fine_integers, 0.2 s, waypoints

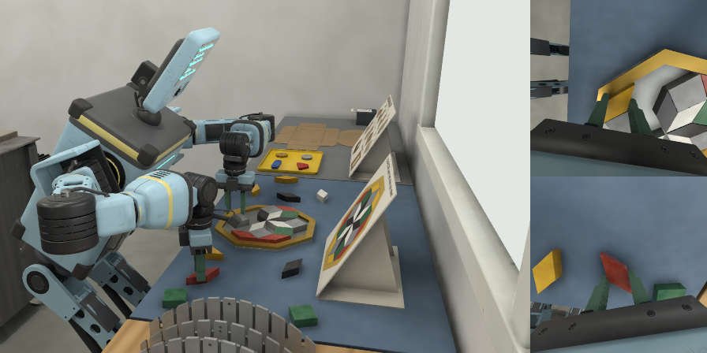R 366 -278 874, 0 0 -100, 41 -91 0, 34. L 363 85 883, 1 0 -100, 100 -1 1, 33. Base. Camera 704 -1259 1464, -17 93 -32, 98 19 1
36618,-27774,87394,30719,6576,-53,3352,36309,8473,88269,22247,22081,60,3343,0,0,0

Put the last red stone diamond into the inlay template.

36594,-27768,87430,30720,6586,-21,2543,36125,8467,88249,22284,22117,-49,4843,1,1,0
